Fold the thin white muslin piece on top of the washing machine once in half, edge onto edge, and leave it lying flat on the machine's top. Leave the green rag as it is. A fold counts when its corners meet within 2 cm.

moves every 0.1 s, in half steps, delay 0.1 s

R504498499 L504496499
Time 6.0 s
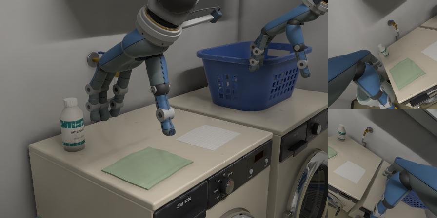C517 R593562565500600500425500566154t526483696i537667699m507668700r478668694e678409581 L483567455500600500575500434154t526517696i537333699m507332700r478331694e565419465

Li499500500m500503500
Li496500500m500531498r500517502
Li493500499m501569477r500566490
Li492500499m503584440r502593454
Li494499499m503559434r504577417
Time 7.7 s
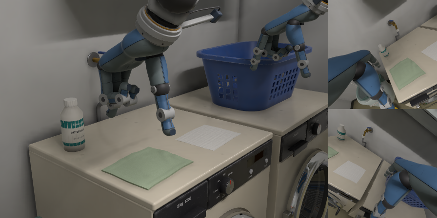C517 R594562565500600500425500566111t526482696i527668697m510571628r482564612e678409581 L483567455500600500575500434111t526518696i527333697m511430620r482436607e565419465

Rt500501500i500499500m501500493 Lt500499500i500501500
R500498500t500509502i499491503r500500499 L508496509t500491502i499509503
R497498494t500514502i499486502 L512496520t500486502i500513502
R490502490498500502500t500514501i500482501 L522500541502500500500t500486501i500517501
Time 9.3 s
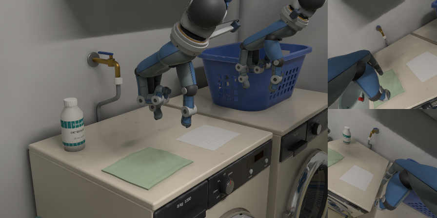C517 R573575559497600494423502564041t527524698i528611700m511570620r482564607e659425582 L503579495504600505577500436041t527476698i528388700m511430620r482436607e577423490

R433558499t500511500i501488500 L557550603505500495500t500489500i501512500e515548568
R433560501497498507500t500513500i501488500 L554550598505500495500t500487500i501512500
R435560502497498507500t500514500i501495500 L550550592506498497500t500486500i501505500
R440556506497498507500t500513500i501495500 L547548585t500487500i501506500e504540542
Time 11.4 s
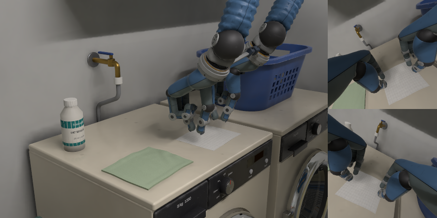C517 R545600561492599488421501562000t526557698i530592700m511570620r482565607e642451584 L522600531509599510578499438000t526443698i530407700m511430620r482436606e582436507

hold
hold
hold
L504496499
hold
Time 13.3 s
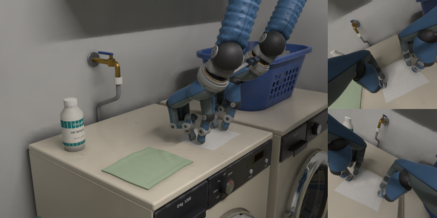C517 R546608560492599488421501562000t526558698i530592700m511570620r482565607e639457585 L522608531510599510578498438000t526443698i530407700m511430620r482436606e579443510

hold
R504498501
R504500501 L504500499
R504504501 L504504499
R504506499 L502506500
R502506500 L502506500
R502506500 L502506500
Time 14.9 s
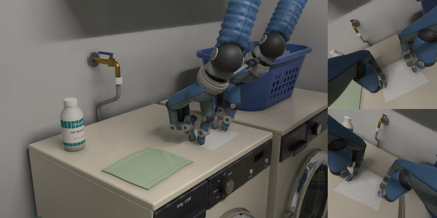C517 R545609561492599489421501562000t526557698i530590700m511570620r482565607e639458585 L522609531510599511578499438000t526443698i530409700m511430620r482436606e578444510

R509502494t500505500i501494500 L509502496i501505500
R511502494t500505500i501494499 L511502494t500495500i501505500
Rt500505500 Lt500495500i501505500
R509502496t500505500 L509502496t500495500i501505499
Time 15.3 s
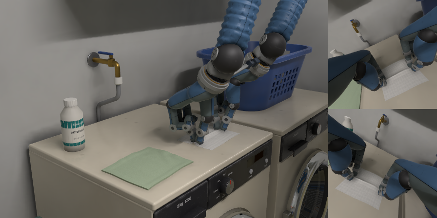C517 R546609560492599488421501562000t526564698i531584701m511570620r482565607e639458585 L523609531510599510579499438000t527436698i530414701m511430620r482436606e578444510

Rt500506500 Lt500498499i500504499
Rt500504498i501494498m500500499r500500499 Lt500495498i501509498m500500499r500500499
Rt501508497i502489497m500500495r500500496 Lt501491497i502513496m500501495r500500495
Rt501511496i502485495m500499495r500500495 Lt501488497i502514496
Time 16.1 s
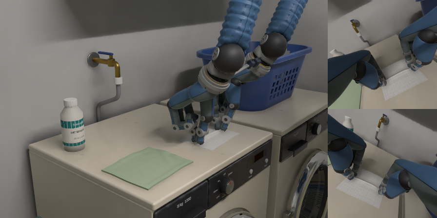C517 R546609560492599488421501562000t526566698i530585701m511570612r482565599e639458585 L523609530510599510579499438000t526435699i530416701m511431612r482435598e579444510

R504496499m500500495r500501496e503522524 L506496499m500500495r500499496
R504490497m500500495r500501496e506522531 L506490499m500500495r500499496
R504484497m500500495r500501496e507514525 L506484501m500500495r500499496
R504478499m500501496r500501497 L504478501m500499496r500498497
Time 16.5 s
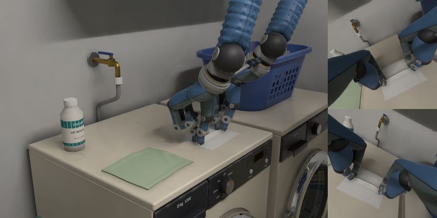C517 R546609560492599488421501562000t526565698i530585701m511570606r482566594e639459587 L523609530510599510579498438000t526436699i531416700m511431606r482434594e579444510

R504480497i502487496m500502497r500502497 L504478501m500498497r499498498
Lm500498498r499498499
R502492500t501502499i501496499 Lm500498499
Rt501501499i500499499m500499506r500498506 Lt500498499i500499500m500501505r500501504
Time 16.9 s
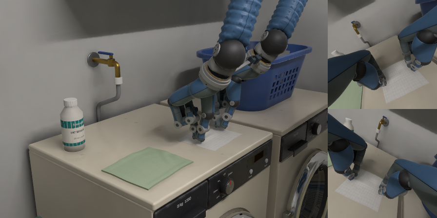C517 R547606559492599488421501562000t526565698i530585701m511572602r482568590e641458589 L524606530510599510579499438000t526436699i531417700m511429601r481432590e580441509

R502496502i500498499m500499511r500497510 Lm500502511r501503509
Rt501508498i501493498m500499510r500498509 Lm500502513r501503511
Rt501505499i501495499m500501499r500501499 Lm500500510r500502509
Rm500500496r500501497 Lm500499506r500501506
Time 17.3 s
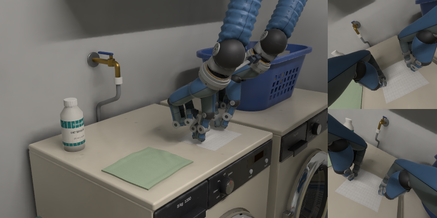C517 R546606559492599488421501562000t526565698i530586701m511570612r482565600e641458589 L523606530510599510578499438000t526438699i531417700m511431614r482435601e580441509

Rt501502499i501497499m500500499r500500499 Lm500500504r500500504
Rm500499505r500499504 Lt500497499i500498500
Rm500500506r500499505 Lm500500502
Rt500504499i500496499 Lr500500501
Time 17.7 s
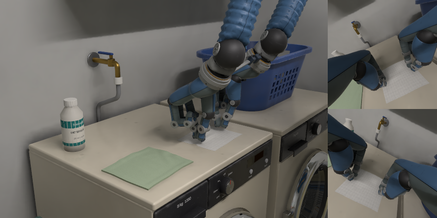C517 R546606559492599488421501562000t526564698i531586701m511570612r482566599e641458589 L523606530510599510578499438000t526438699i531417700m511430619r482435606e580441509

Rm500500499r500500499
hold
Rt501503499i501497499 Lt500497499
Rt501502499i501498499m500500501r500500501 Li500497501
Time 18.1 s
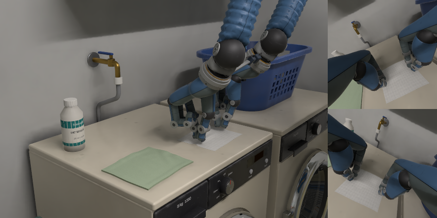C517 R546606559492599488421501562000t525564698i530586701m511570612r482565600e641458589 L523606530510599510578499438000t526439699i531417700m511430620r482435606e580441509

Li500496501
Rt501503499i501497499r500500501
Rm500500499r500500499 Lt500496498i500500499m500500499r500500499
Rm500500498r500500498 Lt500497499i500499500m500500498r500500498
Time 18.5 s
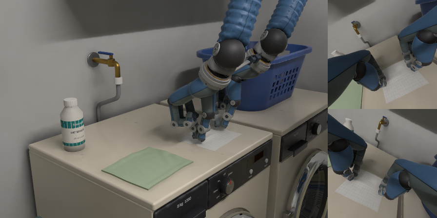C517 R546606559492599488421501562000t526564698i531586701m511570613r482565600e641458589 L523606530510599510578499438000t526438699i531416700m511430620r482435606e580441509

Rm500500497 Lm500500499r500500499
Ri500497499r500501499
Rr500501499
Lt500497499i499497501
Rt500503499
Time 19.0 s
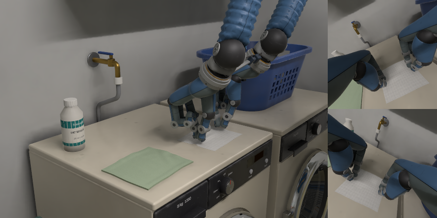C517 R546606559492599488421501562000t526564698i531586701m511570610r482566598e641458589 L523606530510599510578499438000t526439698i532418700m511430618r482435605e580441509

Li500498500
Lt501496499i501501499m500500498r500500498
Lt501494498i501504498m500500496r500500497
Rt500500499i500499499m500500501r500499501 Lt500497499i500502499m500500498r500500498
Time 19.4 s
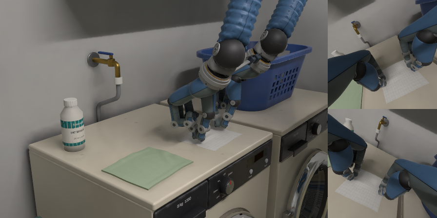C517 R546606559492599488421501562000t526564698i531586701m511570610r482566598e641458589 L523606530510599510578499438000t526437698i531415701m511430618r482435605e580441509

Rt500494500i499505500m500500505r500499505 Lt500504500i499495500m500500501r500500501
Rt500489500i498512501m500500509r500498508 Lt500510500i499490500m500500504r500500503
Ri499510500m500500508r500499507 Lt500511500i498488501m500500504r500500503
Lt500507500i499493500r500500502
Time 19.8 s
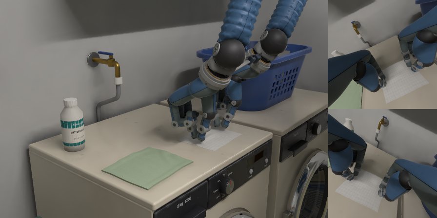C517 R546606559492599488421501562000t526559697i530591701m511570615r482565603e641458589 L523606530510599510578499438000t526440697i531410700m511430617r482435604e580441509

hold
Ri499500500
Rt501500500 Li499500500
Lt500499500
hold
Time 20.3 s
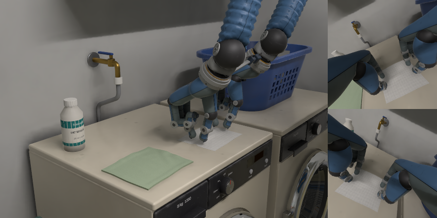C517 R546606559492599488421501562004t527554697i529597700m511570620r482564606e641458589 L523606530510599510578499438004t526446697i529403700m511430620r482435606e580441509

R504500501t500501500 L504498499
R506502501 L506502497
R508504500 L506504497t500500501
R508506498 L506508497
R508508498 L506508499
R506508499t500500501 L506506499
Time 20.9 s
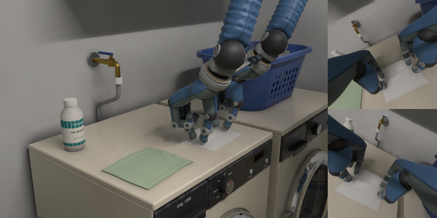C517 R547607559492599488421501562003t527554697i529596700m511570620r482564606e641459589 L524607530510599510578499438004t526446698i529403700m511430620r482435606e579442510

L504504499502500502500
L504500499
hold
L504498499500500500500
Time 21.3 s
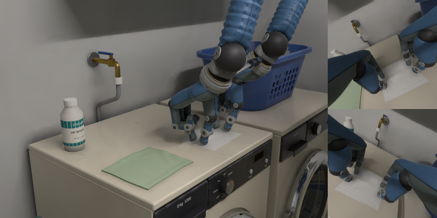C517 R547608559492599488421501562003t527554698i529596700m511570620r482564606e640460589 L524608530509599511578499438004t526446698i529403700m511430620r482435606e579443510

hold
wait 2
R504500501
R504502501 L502500500
R504506501 L502502500
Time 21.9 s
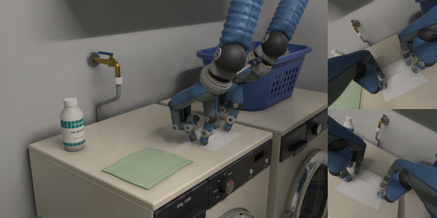C517 R547608559492599488421501562003t527554698i529596700m511570620r482564606e640460589 L524609530510599511578499438004t526446698i529403700m511430620r482435606e579443510

R502506500 L504506499
R502506500 L504506501
L504508501t500499500i500501500
R504506499i500500501 Lt501499500
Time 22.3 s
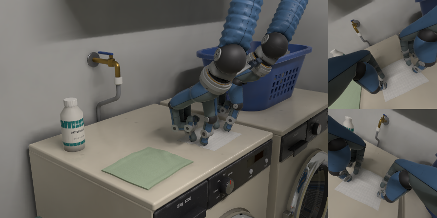C517 R547609560492599489421501562002t527554698i529596700m511570620r482564606e640461589 L524609530509599511579499438003t526446698i529404700m511430620r482435606e579444510

Ri500499500
Rt500501500 Li500502500
hold
Rt500501499 Li500501500
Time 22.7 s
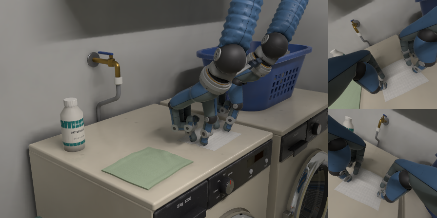C517 R547609560492599489421501562001t526555698i529594700m511570620r482564606e640461589 L524609530510599511579499438002t526446698i529405700m511430620r482435606e578444510

Ri500501500 Lt501498499
Rt500503499i500499500 L506506499t501496499i500502500
R507504497t500504500i500497500 Lt500494500i500505500
R509504494t500503501 L511504496t500496500
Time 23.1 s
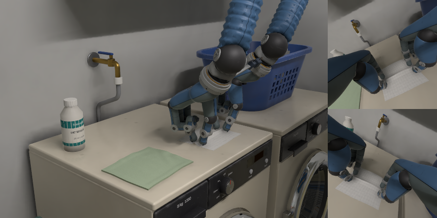C517 R547609560492599489421500562000t527557697i530592700m511570620r482564606e640461589 L523609530509599511579500438000t527442698i530409700m511430620r482435606e578444510

R513504491t500503501i501497501 L513504493t500497500i501505500
R513504491t500503500i501497500 L513502493t500496500i501505500
Rt500504500i501496500 L511502494i501505500
R509502494t500504500i500495500 L509504494t499497501i500505500
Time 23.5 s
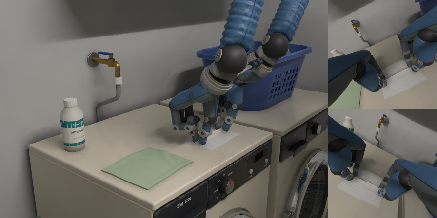C517 R548609559492599489421500562000t527561698i531589700m511570620r482564606e640461589 L524609530509599511578500438000t527438698i531414700m511430620r482435606e579444511

R507502497t500503500 L507504497t499496500i500505499
Rt500504500i500495500 Lt499495500i500502500
Rt500505500i501494499 Lt500498499i501503499
Rt500505500i500498500 Lt500494498i501508498m500500498r500500499
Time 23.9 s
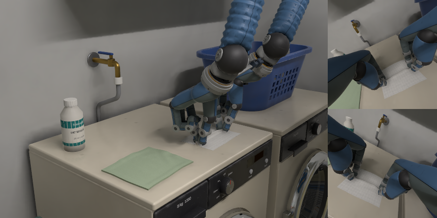C517 R548609559492599488421501562000t527564698i530586701m511570620r482564606e640460589 L525609529509599511579500438000t527436699i530414701m511430620r482435606e579444511

Rt500504499i501494499 Lt501489497i502511497m500501495r500500495
Rt501508497i502489497m500500496r500500497 Lt501486496i502512496m500501495
Rt501512496i502486496m500499495r500500495 Lm500501495r500500495
Ri502486496m500499495r500500495 Lm500500495r500500495
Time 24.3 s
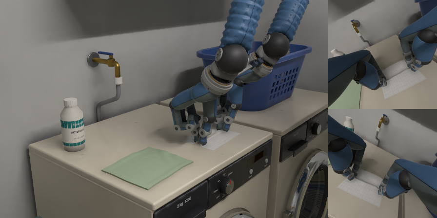C517 R548609559492599488421501562000t526565699i531585701m511570616r482565604e640460589 L525609529510599511579499438000t527437699i531417700m511431614r482435601e579444510

Rm500500495r500500495 Li502512496m500500495
Rm500500495r500500495 Lm500500495r500499496
Rm500500495r500501495 Lm500500495r500499496
Rm500500495r500501496 Lm500500495r500499496
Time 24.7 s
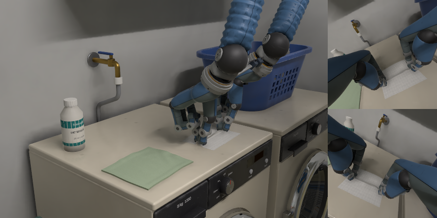C517 R548609559492599488421501562000t526565699i530585701m511569611r482565598e640460589 L525609529510599511579499438000t527438699i531418700m511431608r482434596e579444510

Rm500500495r500501496 Lm500500495r500499496
Rm500500495r500501496 Lm500499497r500499497
R506502499m500501496 L506504497m500498498r500498498
R504498499m500501497r499502497 L506502497m500498498r499498498
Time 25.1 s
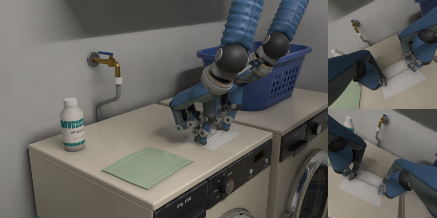C517 R548609559492599488421501562000t526565699i530585701m511570604r482566592e640460589 L525609529510599511579499438000t527438699i531418700m511430603r482433591e579444510

R504496499m500502498 L506498499
R504492499m500502498r500502499 L508494498m500499499
R504486497 L508488498
R504482497 L508484500
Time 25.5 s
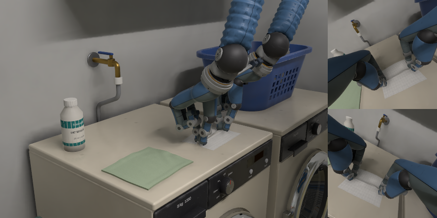C517 R548608559492599488421501562000t526565699i530585701m511572601r481569590e640460589 L525608529510599511579499438000t527438699i532419700m511428601r481431590e579443510

R504482497
R504488499 L504488501
hold
hold
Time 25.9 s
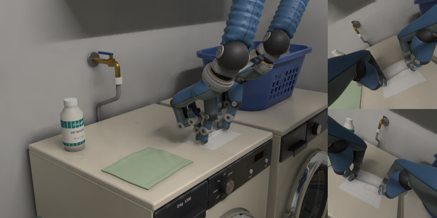C517 R548607558492599488421501562000t526565699i530585701m511572601r482569590e641458589 L525607529510599511579499438000t526438699i532419700m511428601r481431590e580442510

hold
Rt500501499i500500499m500498507r500498506
Rm500498512r500497510
Ri500498499m500498513r500497511 Lt500496499i499497501m500501505r501502505
Rt501507498i501492498m500500501r500500501 Lm500502510r501503509
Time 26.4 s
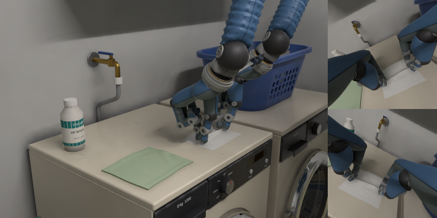C517 R548607558492599488421501562000t526565698i530587701m511570608r482567596e641458589 L525607529510599511578499438000t526438699i532419700m511428601r481431590e580442510

Rt501505499i501494499r500501497 Lt501485496i501511497m500501508r500502507
Rt501504499i501495499 Lm500499500r500499500
Rt501503499i501497499m500500501r500499500 Lm500500495r500499496
Rt501502499i501498499m500500504r500499503 Lm500500495r500499496
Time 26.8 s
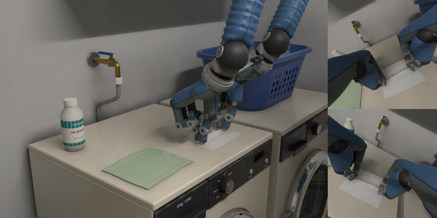C517 R548607558492599488421501562000t526564698i530586701m511570609r482567597e641458589 L525607529510599511578499438000t526436699i530416700m511429608r481433596e580442510

Rm500500505r500499504 Lm500499496r500499496
Rt501503499i501496499m500500503 Lm500499497
Ri500496499m500500499r500500499 Lt501499499i500499500m500499500r500499500
Rm500500497 Lm500502507r500502506
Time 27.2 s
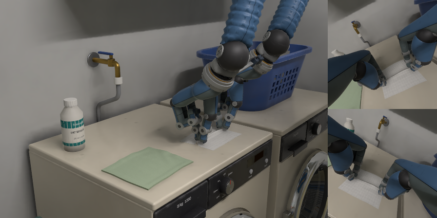C517 R548607558492599488421501562000t526564698i531586701m511570614r482565601e641458589 L525607529510599511578499438000t526436699i530416701m511428603r481432591e580442510

Rr500501498 Lt500500499i500499500m500502511r500503510
Rm500500498r500501498 Lt501497499i501503499m500501510r500503509
Rt500503499 Lt501496499i501504499m500500505r500501504
Ri501497499 Lt501495499m500500499r500499499
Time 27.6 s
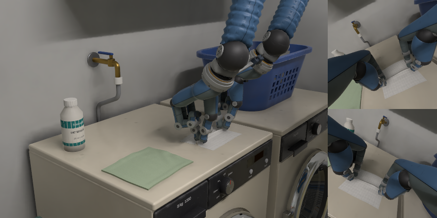C517 R548607558492599488421501562000t526564698i530586701m511570611r482566599e641458589 L525607529510599511578499438000t526437698i530414701m511430613r481435601e580442510

Rt501501499i501499499m500500501r500500501 Lt501497499i501502499m500500499r500499499
Rt500494499i499506500m500500504r500499504 Lt500503499i499496500m500500502r500500502
Rt500486500i498516502m500500508r500498507 Lt500509499i498487501m500500506r500501505
Rt500485500i498515500m500500508r500499507 Lt500510500i498490500m500500506r500501505
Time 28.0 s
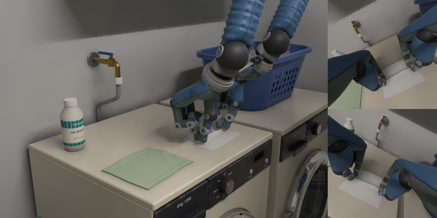C517 R548607558492599488421501562000t526561697i530589700m511570613r482566601e641458589 L525607529510599511578499438000t526437697i531412701m511430615r481435602e580442510

hold
Rt500496500r500500502
Ri499501500
hold
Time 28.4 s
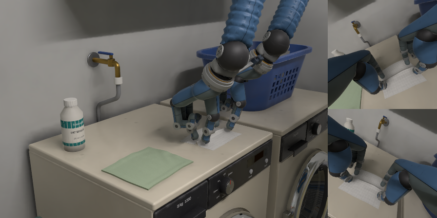C517 R548607558492599488421501562012t526548697i529602700m511570620r482565606e641458589 L525607529510599511578499438003t526446698i529404701m511430620r482435606e580442510

Rt500501500
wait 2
L502496500
R502498502 L500498500t501500500
R502500502
R501504504 L500502500
R501506504 L500504500
R501506504 L500504500
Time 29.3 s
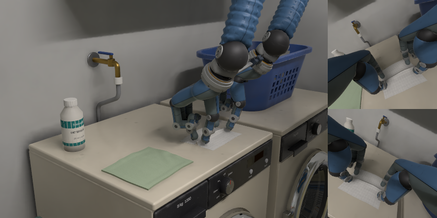C517 R548607559492599488421501562011t526549697i528602701m511570620r482565606e640459589 L525607529510599511578499438003t527446698i529404701m511430620r482435606e579442510

R502504502 L500502500
R502502502 L502500500
hold
hold
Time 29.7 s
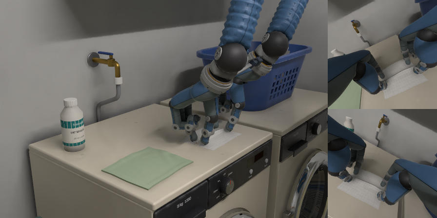C517 R548608559492599488421501562011t526549697i528602701m511570620r482565606e640459589 L524608529510599511578499438003t527446698i529404701m511430620r482435606e579443510

R504498499
L502498502
hold
hold
hold
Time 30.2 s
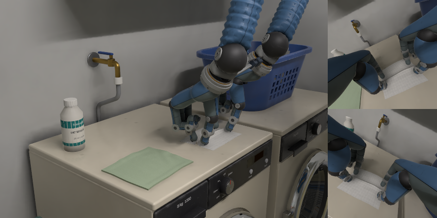C517 R548608559492599488421501562011t526549697i528602701m511570620r482565606e640460589 L524608529510599511578499438003t527446698i529404701m511430620r482435606e579443510

hold
R502500500 L504498499
R502502500 L504502499
R502506502 L504504499
R504506501 L504506499
Ri500499500 L504508499
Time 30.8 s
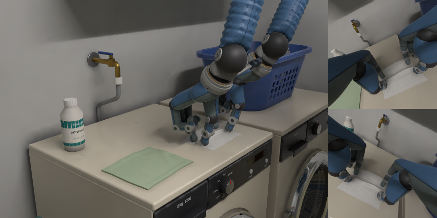C517 R547609559492599489421501562010t526549697i528601700m511570620r482565606e640460589 L524609529509599511578499438003t527446698i529404700m511430620r482435606e578444510

Li500500499
L504506499i500501499
hold
Ri500499499 Lt500499500i500501500m500500499
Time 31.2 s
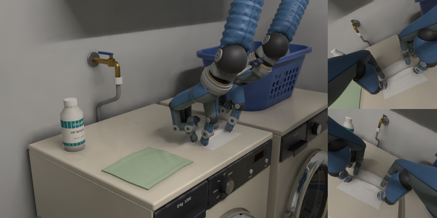C517 R547609559491599489421500562010t526549697i529600700m511570620r482565606e640461589 L524609529510599511578499438002t527445697i529405699m511430620r482435606e578444510

Lt500496499i501504499m500500496r500500497
Lt500494499i501506499m500501495r500500495
Ri500499500m500500499 Lm500501495r500500495
Rt501503499i501496499m500500496r500500497 Lt500496499m500500495r500500495
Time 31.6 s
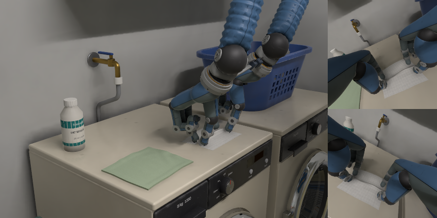C517 R547609559492599488421501562009t526550697i529599699m511570620r482565606e640461589 L524609529510599511579499438000t527442697i530410698m511431615r482435602e578444510

Rt501505499i501494499m500499495r500500495 Lm500500495r500499495
Rm500499495r500500495 Lt499500500i499498500m500500495r500499495
Rm500500495r500500495 Lt499502501i499497501m500500495r500499496
Rt500502500m500500495r500500495 Lt499503501i499496501m500499497r500499499
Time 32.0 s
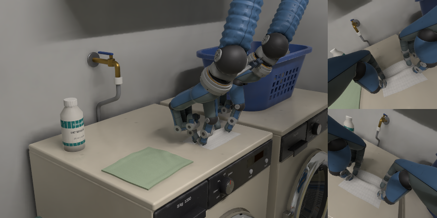C517 R548609559492599488421501562002t527553696i530592698m511570613r482565600e640461589 L524609529510599511579499438000t527440696i530411698m511430608r481434595e578444510

Rt500501500i500501500m500500495r500501495 Lt499504501i499496501m500499501r500499502
Rm500500495r500501496 Lm500500504r500500504
Rt500502500i500499500m500500495r500501496 Lt500501500i500500501m500500505r500501504
R506500497500500502500t500505499i500497499m500500495r500501497 L506502499t500497499i500504499m500500501r500500501
